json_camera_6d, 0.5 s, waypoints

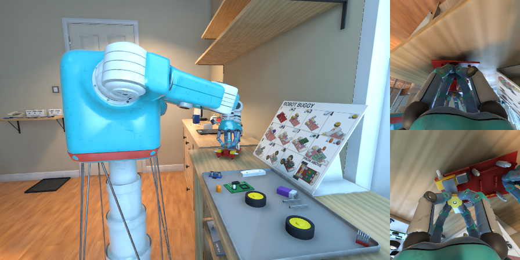R 154 74 970, 1 98 17, 100 -1 3, 19, tips 0 -16 123, 16 0 123, 0 16 123, -16 0 123. L 202 82 1077, -14 96 -23, 89 22 39, 0, tips 0 5 123, 5 0 124, 0 -5 124, -5 0 124. Base. Camera 1111, -1 -98 -17
{"right": {"position": [0.154, 0.074, 0.970], "rotation": [-0.035, -0.173, 0.984, 0.999, -0.014, 0.033], "gripper": 0.019, "thumb": [0.000, -0.016, 0.123], "index": [0.016, 0.000, 0.123], "middle": [0.000, 0.016, 0.123], "ring": [-0.016, 0.000, 0.123]}, "left": {"position": [0.202, 0.082, 1.077], "rotation": [-0.429, 0.155, 0.890, 0.893, 0.223, 0.392], "gripper": 0.000, "thumb": [0.000, 0.005, 0.123], "index": [0.005, 0.000, 0.124], "middle": [0.000, -0.005, 0.124], "ring": [-0.005, 0.000, 0.124]}, "base": [0.000, 0.000, 0.000]}

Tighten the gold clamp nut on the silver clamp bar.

{"right": {"position": [0.154, 0.074, 0.970], "rotation": [-0.038, -0.173, 0.984, 0.999, -0.014, 0.036], "gripper": 0.028, "thumb": [0.000, -0.022, 0.123], "index": [0.021, 0.000, 0.123], "middle": [0.000, 0.022, 0.123], "ring": [-0.021, 0.000, 0.123]}, "left": {"position": [0.201, 0.086, 1.078], "rotation": [-0.430, 0.154, 0.890, 0.892, 0.227, 0.392], "gripper": 0.000, "thumb": [0.000, -0.021, 0.101], "index": [-0.032, 0.000, 0.087], "middle": [0.000, 0.033, 0.087], "ring": [0.033, 0.000, 0.087]}, "base": [0.000, 0.000, 0.000]}
